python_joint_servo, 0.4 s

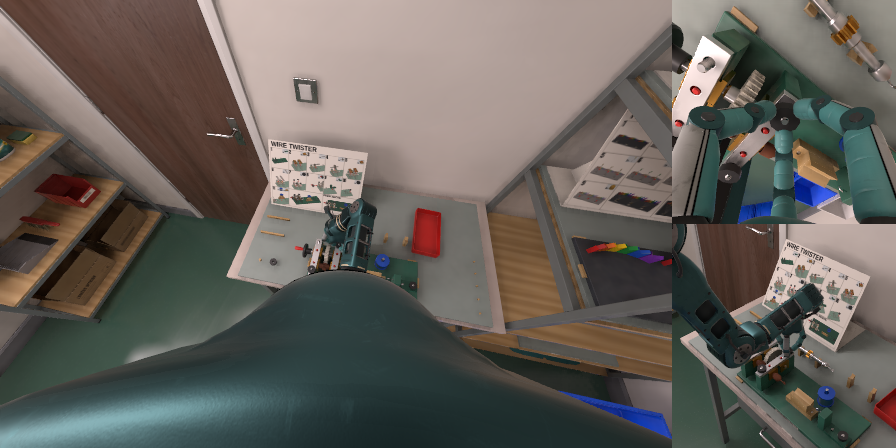R joints 8 15 84 40 -103 89, 461 19 123, 0 -1 -100, 2 -100 1, 21, tips 0 -17 150, 17 10 151, -17 10 151. Torso joints 834. Base. Camera 96 5 912, 50 3 -87, 7 -100 0
arm.servo_j([0.133, 0.263, 1.466, 0.703, -1.793, 1.553])
arm.gripper.move(0.021)
arm.move_thumb(0.000, -0.017, 0.150)
arm.move_index(0.017, 0.010, 0.151)
arm.move_middle(-0.017, 0.010, 0.151)
torso.move(0.834)
base.move(0.000, 0.000, 0.000)

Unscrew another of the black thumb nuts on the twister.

arm.servo_j([0.118, 0.331, 1.362, 0.666, -1.960, 1.283])
arm.gripper.move(0.020)
arm.move_thumb(0.000, -0.019, 0.150)
arm.move_index(0.017, 0.010, 0.152)
arm.move_middle(-0.018, 0.010, 0.152)
